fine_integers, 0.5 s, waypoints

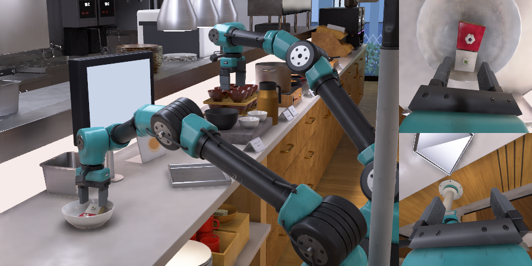R 698 -464 353, 0 0 -100, 0 -100 0, 94. L 813 163 63, 1 4 -100, 97 26 2, 56. Camera -441 1324 666, 57 -79 -23, -81 -58 -2
69804,-46354,35340,-31415,0,-2,9400,81343,16348,6326,-19044,-24770,-522,5634

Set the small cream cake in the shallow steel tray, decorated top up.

69799,-46353,35340,-31415,0,-1,9400,81461,16486,3796,-19042,-24781,-531,5634
